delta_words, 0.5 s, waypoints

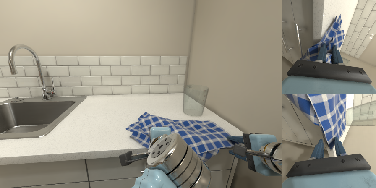R 322 292 351, -2 48 88, -1 -88 48, 36. L 46 265 347, -5 46 89, -3 -89 46, 20. Camera 1201, 0 29 96, 100 0 0

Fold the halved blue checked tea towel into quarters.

R right 15 up 2 near 3 tipaway 6 close 36 L down 1 away 1 tipaway 0 open 1
